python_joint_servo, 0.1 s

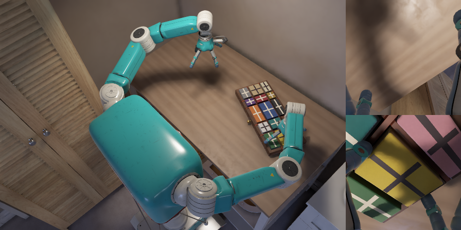R joints 68 35 -59 61 73 -88 148, 580 -237 50, 0 0 -100, -39 -92 0, 80, tips 0 -52 123, 96 0 108, 0 42 123, -96 0 108. L joints 87 51 -62 77 -87 103 -45, 541 247 261, 0 0 -100, 0 -100 0, 126, tips 0 73 123, 96 0 108, 0 -73 123, -96 0 108. Torso joints 455. Base. Camera -121 -517 1261, 27 50 -82, 77 -62 -13
right.servo_j([1.181, 0.617, -1.023, 1.060, 1.271, -1.541, 2.591])
right.gripper.move(0.080)
right.move_thumb(0.000, -0.052, 0.123)
right.move_index(0.096, 0.000, 0.108)
right.move_middle(0.000, 0.042, 0.123)
right.move_ring(-0.096, 0.000, 0.108)
left.servo_j([1.520, 0.892, -1.076, 1.340, -1.511, 1.794, -0.794])
left.gripper.move(0.126)
left.move_thumb(0.000, 0.073, 0.123)
left.move_index(0.096, 0.000, 0.108)
left.move_middle(0.000, -0.073, 0.123)
left.move_ring(-0.096, 0.000, 0.108)
torso.move(0.455)
base.move(0.000, 0.000, 0.000)

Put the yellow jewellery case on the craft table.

right.servo_j([1.179, 0.620, -1.022, 1.066, 1.272, -1.541, 2.594])
right.gripper.move(0.064)
right.move_thumb(0.000, -0.043, 0.122)
right.move_index(0.095, 0.000, 0.109)
right.move_middle(0.000, 0.032, 0.121)
right.move_ring(-0.095, 0.000, 0.109)
